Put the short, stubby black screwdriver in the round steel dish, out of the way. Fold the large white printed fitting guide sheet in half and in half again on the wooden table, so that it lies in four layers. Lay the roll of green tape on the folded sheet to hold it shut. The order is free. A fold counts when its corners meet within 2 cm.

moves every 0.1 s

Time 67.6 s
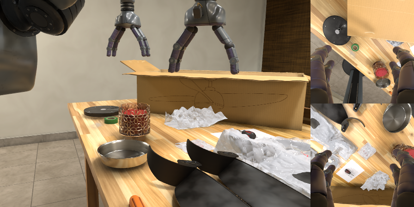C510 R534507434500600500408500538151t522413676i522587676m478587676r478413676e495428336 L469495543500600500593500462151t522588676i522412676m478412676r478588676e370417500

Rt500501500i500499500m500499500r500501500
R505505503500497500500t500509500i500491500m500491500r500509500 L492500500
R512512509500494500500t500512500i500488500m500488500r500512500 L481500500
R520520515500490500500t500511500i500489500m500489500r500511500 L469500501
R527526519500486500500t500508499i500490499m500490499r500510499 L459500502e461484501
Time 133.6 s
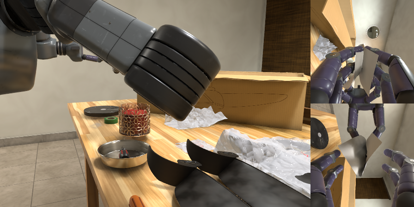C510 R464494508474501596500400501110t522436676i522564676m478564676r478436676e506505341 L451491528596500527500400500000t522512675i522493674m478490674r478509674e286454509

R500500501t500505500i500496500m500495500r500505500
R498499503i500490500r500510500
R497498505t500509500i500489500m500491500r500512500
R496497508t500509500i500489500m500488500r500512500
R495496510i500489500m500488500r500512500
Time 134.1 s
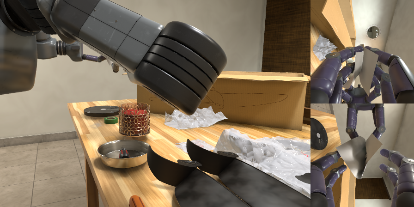C510 R463493510474500596500400500090t522445676i522554676m478555676r478447676e510503344 L451491528596500527500400500000t522512675i522493674m478490674r478509674e286454509

R496496510t500505500i500489500m500488500r500512500
R497496508t500505500i500488500m500488500r500512500
R497496506t500508500i500488500m500488500r500512500
R497496504t500504500i500495500m500495500r500505500
R498497501t500505500i500494500m500495500r500505500
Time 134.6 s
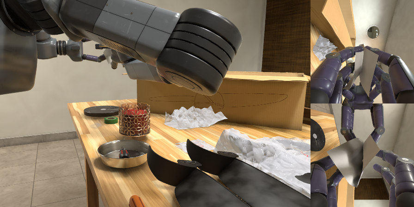C510 R461491514474501596500400501065t522454676i522538676m478539676r478464676e517497351 L451491528596500527500400500000t522512675i522493674m478490674r478509674e286454509

Rt500505500i500494500m500495500r500505500
R500499500t500505500
Rt500505500i500494500m500495500r500505500
Rt500506500i500494500m500495500r500505500
Rt500506500i500494500m500495500r500505500
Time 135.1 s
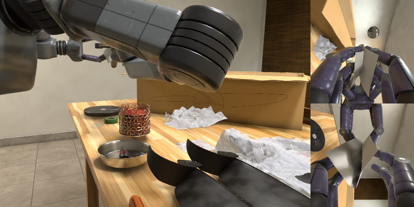C510 R461491514474501596500400501050t522461676i522530676m478533676r478470676e517496352 L451491528596500527500400500000t522512675i522493674m478490674r478509674e286454509

Rt500506500i500494500m500495500r500505500
Rt500506500i500494500m500495500r500505500
Rt500506500i500494500m500495500r500505500
Rt500506500i500494500m500495500r500505500
Rt500506500i500494500m500495500r500505500
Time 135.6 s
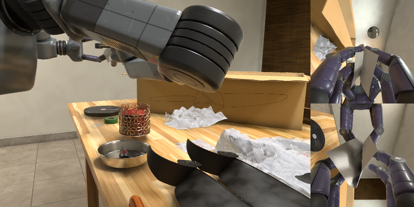C510 R461491514474501596500400500032t522471676i522521676m478525676r478477676e517497352 L451491528596500527500400500000t522512675i522493674m478490674r478509674e286454509

Rt500506500i500494500m500495500r500505500
Rt500506500i500494500m500495500r500505500
Rt500506500i500494500m500495500r500505500
Rt500506500i500494500m500495500r500505500
Rt500506500i500494500m500495500r500506500
